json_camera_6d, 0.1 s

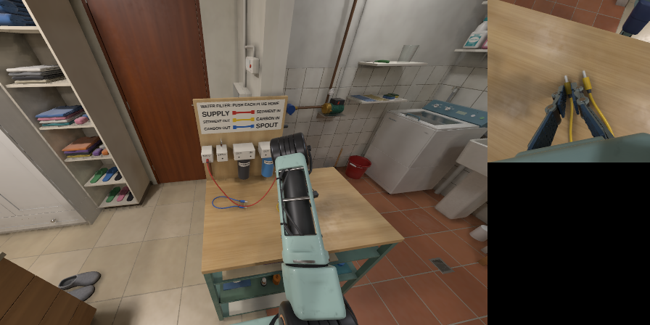R 329 281 842, 29 91 29, -72 41 -57, 14. Base. Head -9 35. Camera 743, 0 -81 -58
{"arm": {"position": [0.329, 0.281, 0.842], "rotation": [0.635, 0.048, -0.771, -0.718, 0.406, -0.566], "gripper": 0.014}, "base": [0.000, 0.000, 0.000], "head": [-0.151, 0.620]}

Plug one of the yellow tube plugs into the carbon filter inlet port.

{"arm": {"position": [0.329, 0.273, 0.838], "rotation": [0.652, 0.038, -0.757, -0.699, 0.417, -0.581], "gripper": 0.000}, "base": [0.000, 0.000, 0.000], "head": [-0.151, 0.618]}
